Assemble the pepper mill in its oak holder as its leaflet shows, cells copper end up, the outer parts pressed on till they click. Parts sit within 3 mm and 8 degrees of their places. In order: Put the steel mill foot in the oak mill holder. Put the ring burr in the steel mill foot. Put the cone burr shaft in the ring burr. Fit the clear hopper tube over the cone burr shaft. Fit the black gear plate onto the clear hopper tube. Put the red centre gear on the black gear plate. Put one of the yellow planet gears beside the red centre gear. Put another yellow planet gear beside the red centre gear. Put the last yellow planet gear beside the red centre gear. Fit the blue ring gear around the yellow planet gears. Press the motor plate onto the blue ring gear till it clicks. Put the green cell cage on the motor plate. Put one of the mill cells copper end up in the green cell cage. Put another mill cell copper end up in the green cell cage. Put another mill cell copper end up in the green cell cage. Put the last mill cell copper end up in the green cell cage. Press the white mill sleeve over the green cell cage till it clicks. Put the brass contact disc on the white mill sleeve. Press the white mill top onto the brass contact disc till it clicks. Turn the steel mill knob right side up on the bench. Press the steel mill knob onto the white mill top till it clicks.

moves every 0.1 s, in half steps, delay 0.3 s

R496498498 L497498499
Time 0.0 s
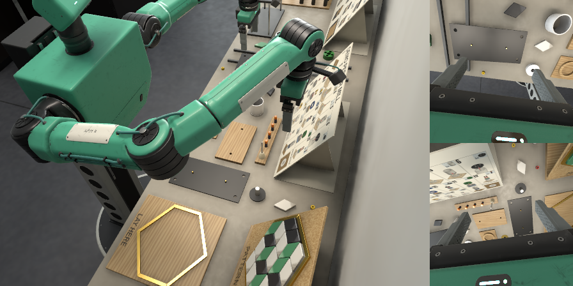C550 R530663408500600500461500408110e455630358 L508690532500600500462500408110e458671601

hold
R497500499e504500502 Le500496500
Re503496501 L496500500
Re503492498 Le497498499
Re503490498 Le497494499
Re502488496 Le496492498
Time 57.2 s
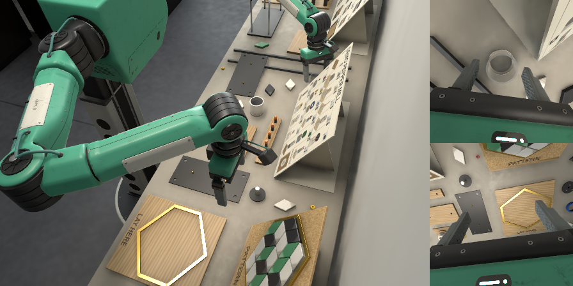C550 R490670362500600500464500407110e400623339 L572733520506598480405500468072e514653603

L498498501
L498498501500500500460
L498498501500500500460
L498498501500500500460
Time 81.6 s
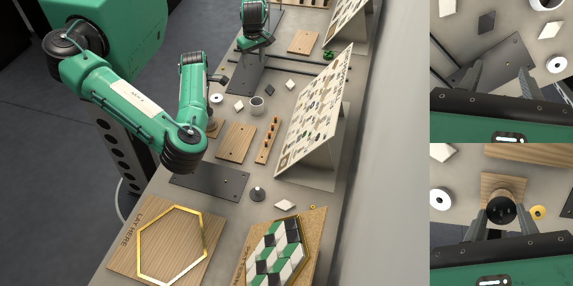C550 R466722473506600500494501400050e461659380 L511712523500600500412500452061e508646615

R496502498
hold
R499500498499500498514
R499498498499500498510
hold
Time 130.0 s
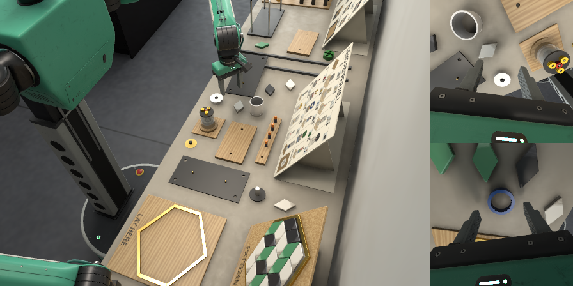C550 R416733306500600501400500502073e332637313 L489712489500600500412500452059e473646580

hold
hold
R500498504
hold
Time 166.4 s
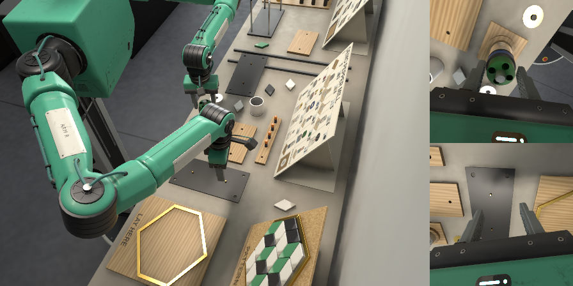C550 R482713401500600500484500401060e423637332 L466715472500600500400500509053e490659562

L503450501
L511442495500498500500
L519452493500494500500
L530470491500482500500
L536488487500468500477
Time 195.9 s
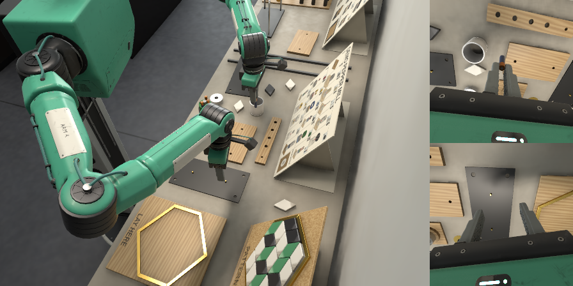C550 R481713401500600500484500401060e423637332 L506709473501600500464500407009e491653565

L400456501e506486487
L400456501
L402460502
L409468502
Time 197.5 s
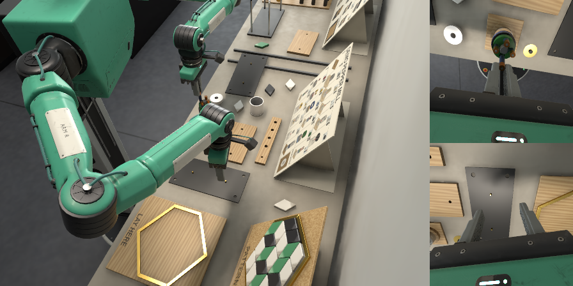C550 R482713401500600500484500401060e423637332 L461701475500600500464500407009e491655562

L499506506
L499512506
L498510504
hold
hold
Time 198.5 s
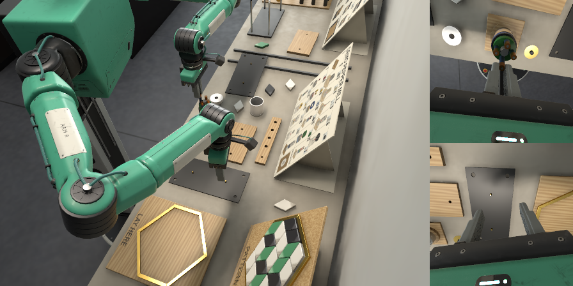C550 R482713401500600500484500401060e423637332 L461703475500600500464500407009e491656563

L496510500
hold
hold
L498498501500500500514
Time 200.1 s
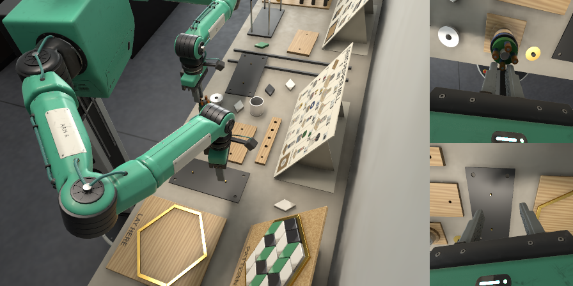C550 R482713401500600500484500401060e423637332 L461708475500600500464500407015e490659563

L584496525500500500540
L595528528500500500540
L599546530500500500528
L598550529
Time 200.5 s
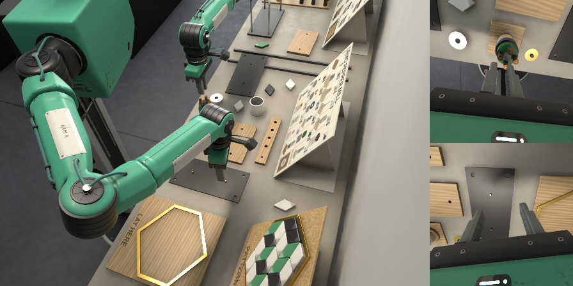C550 R481713401500600500484500401060e423637332 L467699477500600500464500407022e491653566

L596550530499500498500
L596550530e491504520
L592548527
L583546524
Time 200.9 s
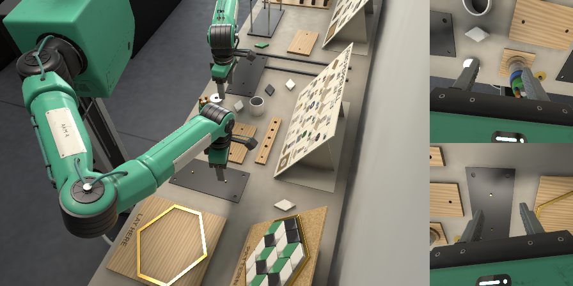C550 R482713401500600500484500401060e423637332 L488707482499600500464500407072e488654575

L558544518
L534538509
L515522505
hold
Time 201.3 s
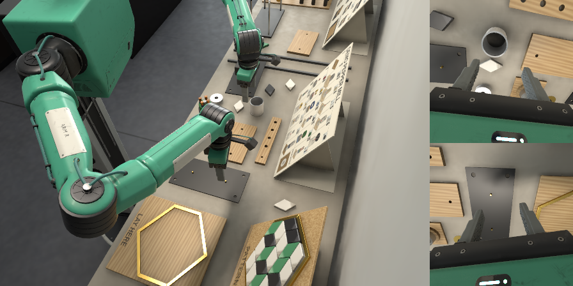C550 R482713401500600500484500401060e423637332 L507717487500600500464500407072e486655578

hold
hold
hold
hold
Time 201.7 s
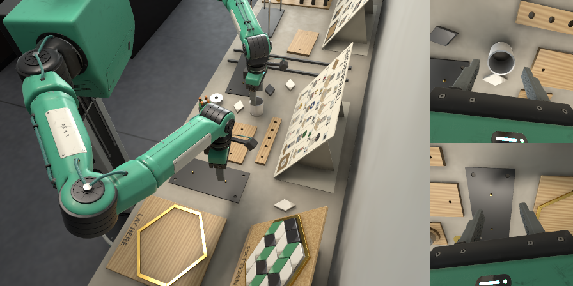C550 R482713401500600500484500401060e423637332 L512723489500600500464500407072e486657578

L497500499
hold
L497498499
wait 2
L498516501
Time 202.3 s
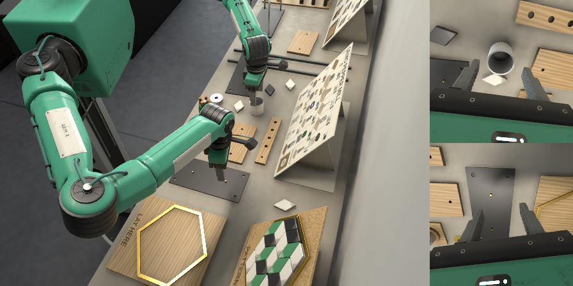C550 R482713401500600500484500401060e423637332 L512723489500600500464500407072e486657578

L499532503
L499546503
L499546503
L497540502
L498528504
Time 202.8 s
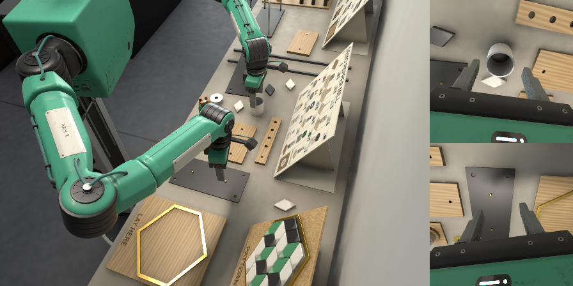C550 R482713401500600500484500401060e423637332 L512726488500600500464500407072e485659577

L499514503
hold
hold
L498498501500502500460
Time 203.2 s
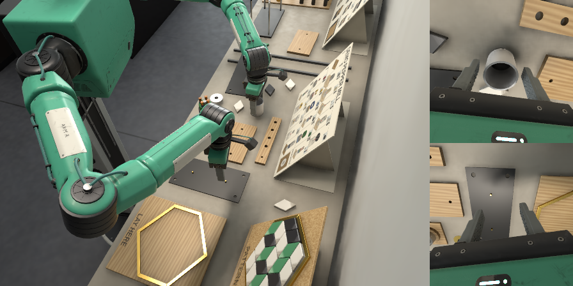C550 R482713401500600500484500401060e423637332 L512734489500600500464500407072e484663576

L498498501500500500460e503494498
L497498502500500500460
L497498502500500500490
L498498501500500500490
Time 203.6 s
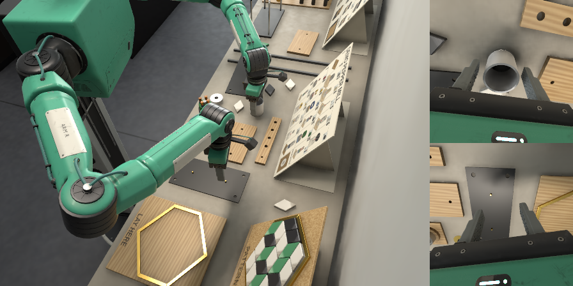C550 R482713401500600500484500401060e423637332 L512735489500600500464500407065e484664576

L498498501499500498490
hold
L497498502500500500500
L498498501
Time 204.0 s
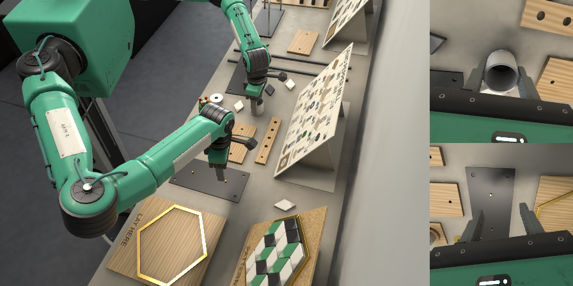C550 R482713401500600500484500401060e423637332 L512735489500600500464500407051e484663576

hold
hold
hold
L498474501
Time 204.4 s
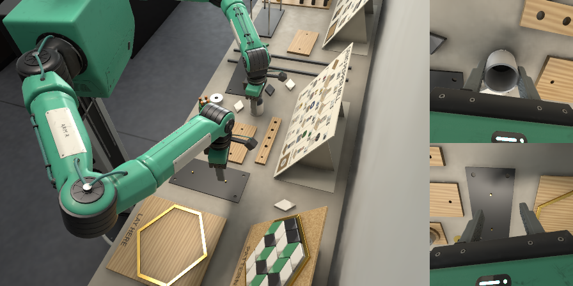C550 R482713401500600500484500401060e423637332 L512735489500600500464500407051e484663576

L494448499
L482424494
L463414490
L442414482e512464500
L424420477
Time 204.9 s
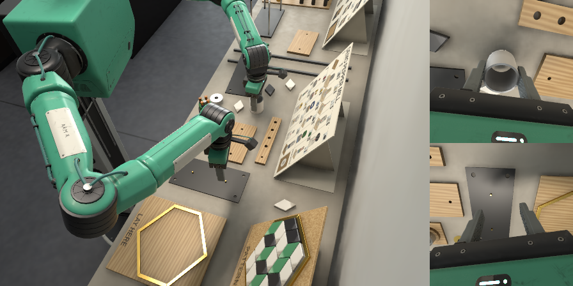C550 R482713401500600500484500401060e423637332 L512730488500600500464500407051e485661577

L415430473
L412432472
L410432473
L410432473
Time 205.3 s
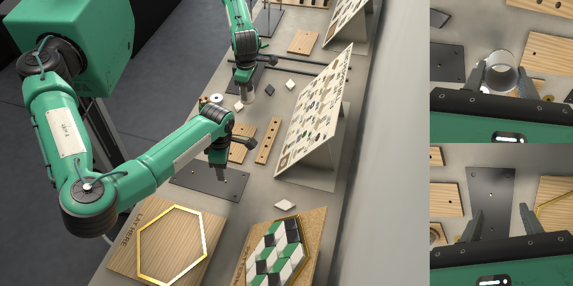C550 R482713401500600500484500401060e423637332 L501713485501600500464500407051e487654577

L410434473
L411440471
L423470475e514490454
L439504481
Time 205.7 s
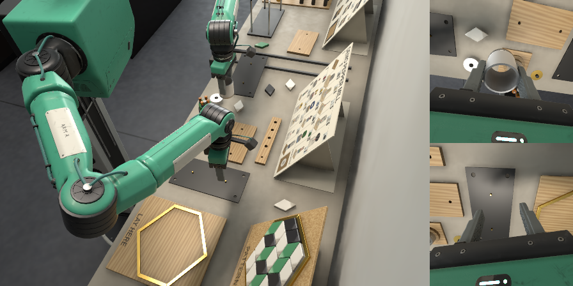C550 R482713401500600500484500401060e423637332 L483699479501600500464500407051e490651572

L463526490
L483528496
L497518502
hold
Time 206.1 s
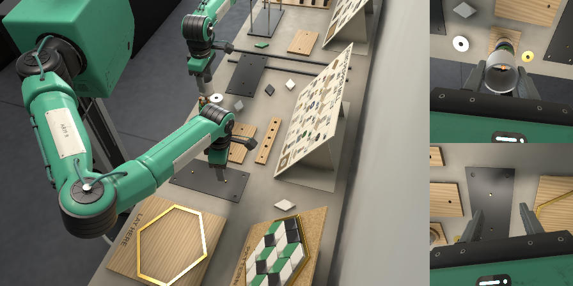C550 R481713401500600500484500401060e423637332 L468693474501600500464500407051e492649563

hold
hold
L498502501
L497508499
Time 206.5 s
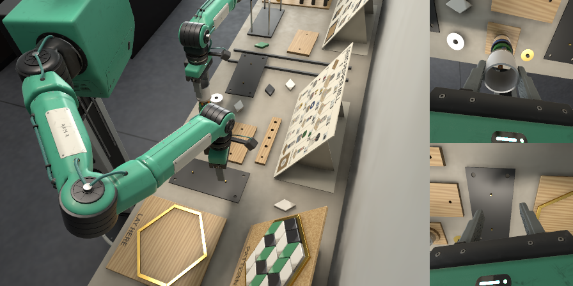C550 R482713401500600500484500401060e423637332 L466697473500600500464500407051e492652562

L497518499
L498526501
L497526502
L497522502
L497512502
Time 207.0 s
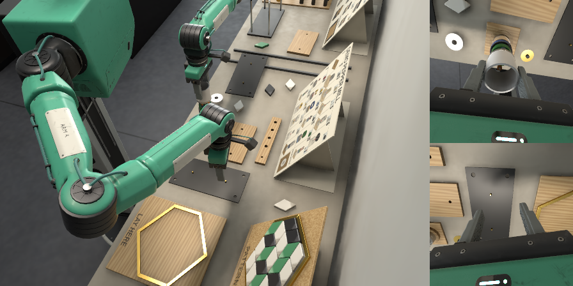C550 R482713401500600500484500401060e423637332 L466699473500600500464500407051e492653561

hold
hold
L501504502
L501508502
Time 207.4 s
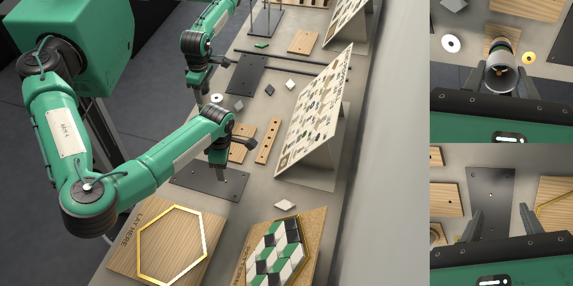C550 R482713401500600500484500401060e423637332 L465704473500600500464500407051e491656562

hold
hold
hold
hold
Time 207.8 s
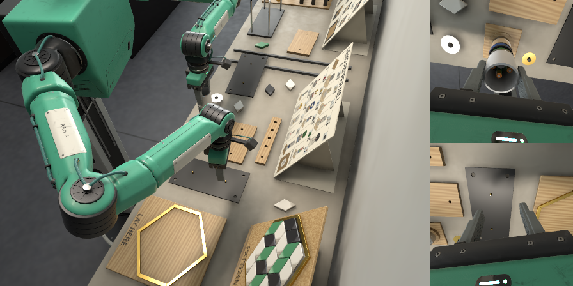C550 R482713401500600500484500401060e423637332 L466705473500600500464500407051e491656562

L498510501
L498520501
L498524504
L498520504
hold
L498504501
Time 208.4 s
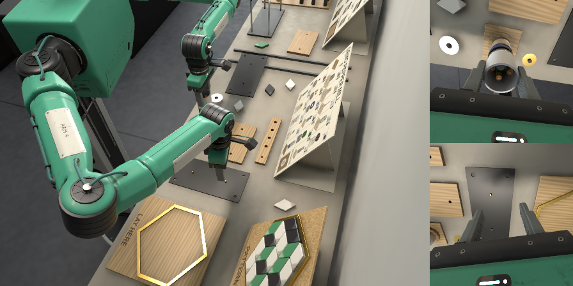C550 R482713401500600500484500401060e423637332 L466707473500600500464500407051e490657562

hold
hold
L499502503
L499498503
hold
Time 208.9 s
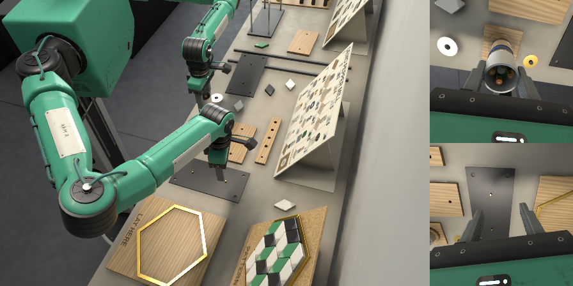C550 R482713401500600500484500401060e423637332 L466710473500600500464500407051e490659562

L498496501
L498494501
hold
hold
L498494501
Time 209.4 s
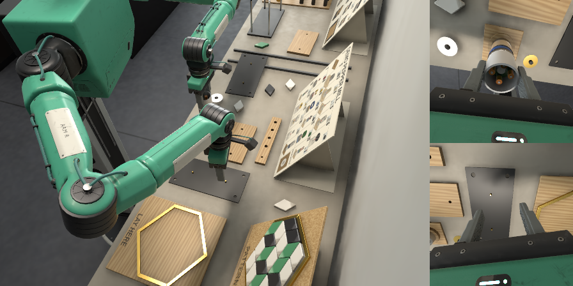C550 R482713401500600500484500401060e423637332 L466710473500600500464500407051e490659562

hold
hold
L498498504
L498500504
hold
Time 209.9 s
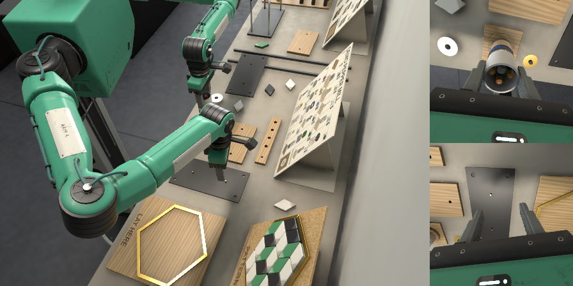C550 R482713401500600500484500401060e423637332 L466709473500600500464500407051e490658562

L498498501500500500514
L498498501500500500510
hold
hold
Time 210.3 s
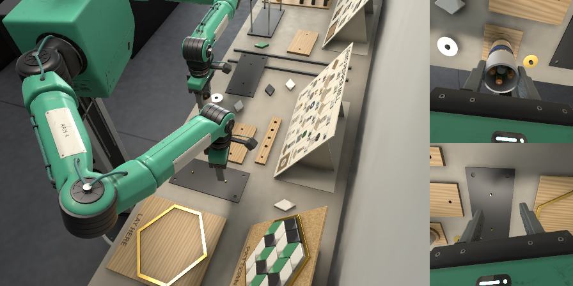C550 R482713401500600500484500401060e423637332 L466710473500600500464500407051e490659563

hold
hold
hold
L498498504
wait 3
L498476504
L498452504
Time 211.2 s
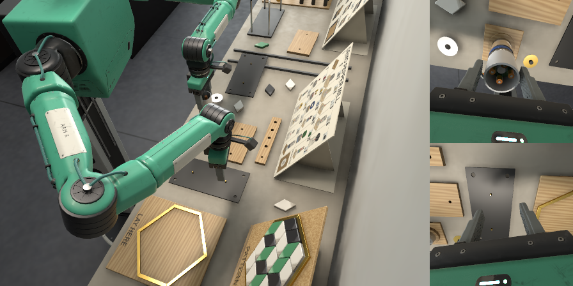C550 R482713401500600500484500401060e423637332 L466709473500600500464500407061e490659563

L496432500
L491430494500502500500e515458486
L474450474500514500500
L456480452500528500471
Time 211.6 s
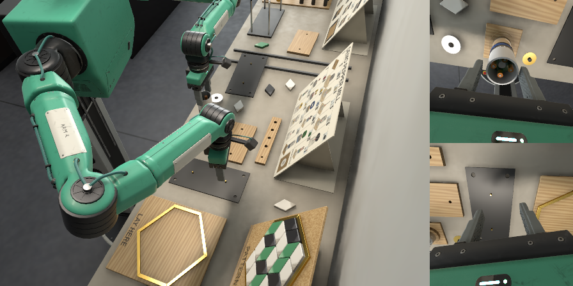C550 R482713401500600500484500401060e423637332 L466703473500600500464500407061e491656563

L444498436500536500500
L442504433500536500500
L449516440500532500500
L462532453500526500500
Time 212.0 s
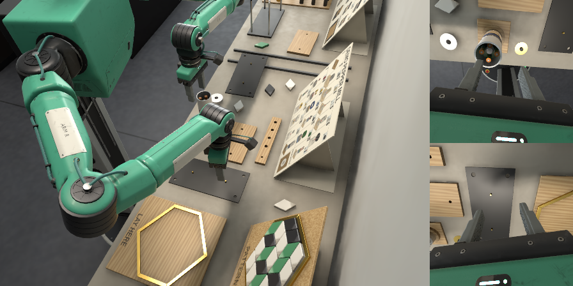C550 R482713401500600500484500401060e423637332 L460695466500600500452500412050e493651554

L479552473
L489566490
L496572500
L497570502
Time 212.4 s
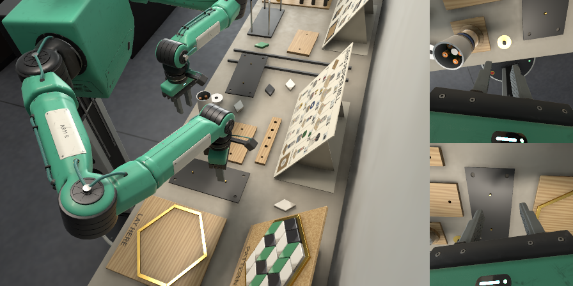C550 R482713401500600500484500401060e423637332 L451700454500600500434500424032e493653537

L498568501
L500568500
L498570501e490530506
L498568504
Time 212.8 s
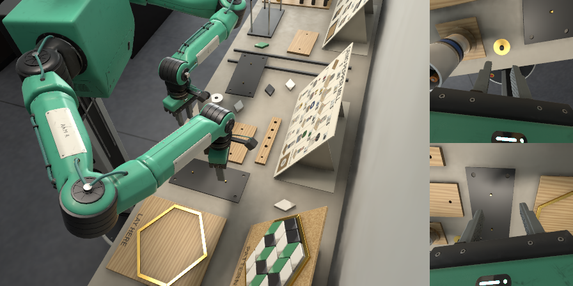C550 R482713401500600500484500401060e423637332 L450715453500600500434500425032e491661536

L498560504
L499546503
L498526501
hold
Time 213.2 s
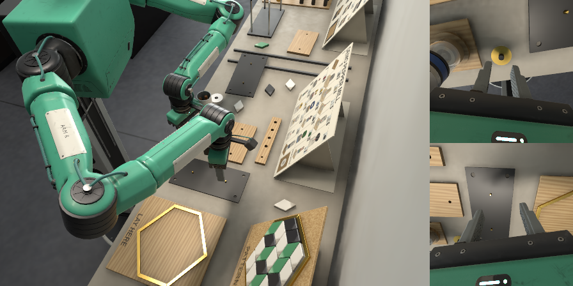C550 R482713401500600500484500401060e423637332 L450730453500600500434500424032e488668537

hold
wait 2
L499514503
L498528501
L498530501500502500500
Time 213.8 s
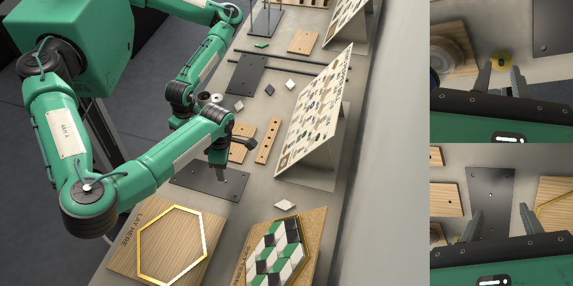C550 R482713401500600500484500401060e423637332 L450734453500600500435500424032e487671538

L498522501
L499512503
hold
hold
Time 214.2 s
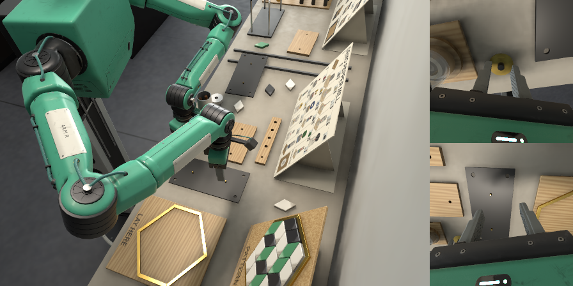C550 R482713401500600500484500401060e423637332 L450739453500600500434500425032e486673538

L498498501500500500468
hold
hold
hold
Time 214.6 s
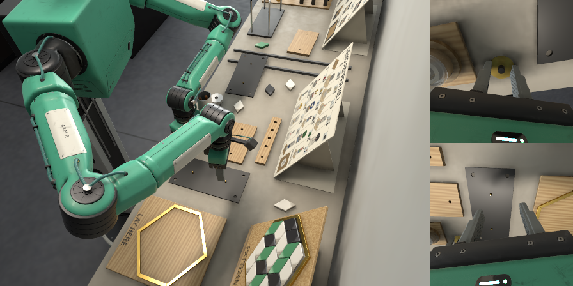C550 R482713401500600500484500401060e423637332 L450741453500600500434500425032e486674538

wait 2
L498478504
L498452504
L499428503e518462498
L500414500e520454495
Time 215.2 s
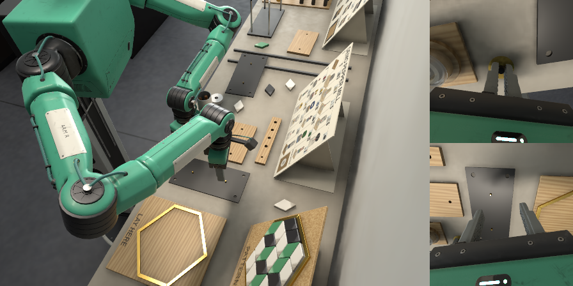C550 R482713401500600500484500401060e423637332 L450741453500600500434500425010e486674538

L500402500e519450493
L500398500e519448493
L506398510
L515400524500500500500
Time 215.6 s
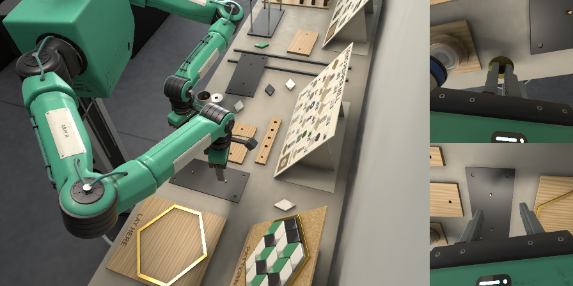C550 R482713401500600500484500401060e423637332 L450728453500600500434500425010e489667537

L528410541
L540424557
L548440569
L549456571
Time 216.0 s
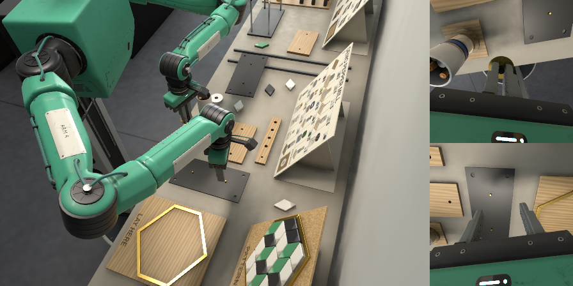C550 R482713401500600500484500401060e423637332 L452707455500600500434500425010e492656538

L541488559
L531518542
L516532523
L505530508
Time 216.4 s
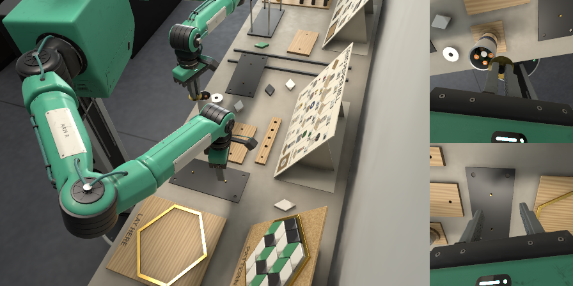C550 R482713401500600500484500401060e423637332 L461694467500600500434500425010e494648554

L499518503
hold
hold
hold
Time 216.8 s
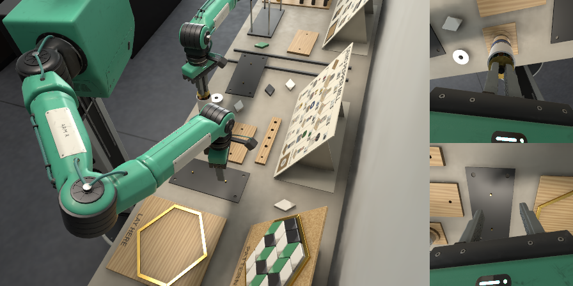C550 R482713401500600500484500401060e423637332 L466699473500600500434500425010e492650561

L498504501
L498510501
hold
hold
hold
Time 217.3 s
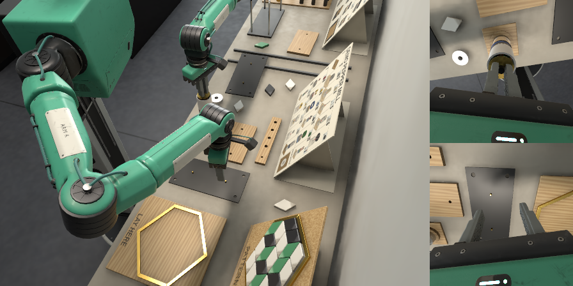C550 R482713401500600500484500401060e423637332 L466700473500600500434500425010e492651562

L498504504
L498510504
L498514504
L499512503
